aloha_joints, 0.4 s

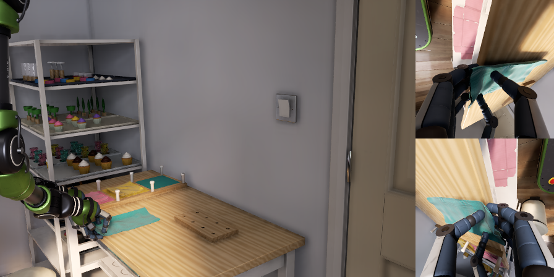R joints -55 -22 77 -94 -48 -43, 344 -58 793, 51 22 -83, -86 19 -47, 2, tips 0 -8 141, 12 11 144, -12 11 144. L joints -61 -17 74 -90 -52 -45, 345 16 793, 50 -23 -83, 87 17 47, 20, tips 0 19 146, 12 -18 146, -12 -18 146. Torso joints 793. Base. Camera -136 -1302 1383, 59 78 -21, 80 -61 -3
[-1.065, -0.304, 1.292, -1.574, -0.910, -0.778, 0.16, 0.000, 0.019, 0.146, 0.012, -0.018, 0.146, -0.012, -0.018, 0.146, -0.955, -0.379, 1.343, -1.648, -0.838, -0.746, 0.02, 0.000, -0.008, 0.141, 0.012, 0.011, 0.144, -0.012, 0.011, 0.144, 0.793, 0.000, 0.000, 0.000]

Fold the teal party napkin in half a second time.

[-1.071, -0.321, 1.338, -1.539, -0.917, -0.831, 0.16, 0.000, 0.020, 0.146, 0.012, -0.018, 0.146, -0.012, -0.019, 0.147, -0.946, -0.398, 1.394, -1.629, -0.821, -0.790, 0.12, 0.000, -0.019, 0.145, 0.012, 0.018, 0.147, -0.012, 0.019, 0.147, 0.793, 0.000, 0.000, 0.000]
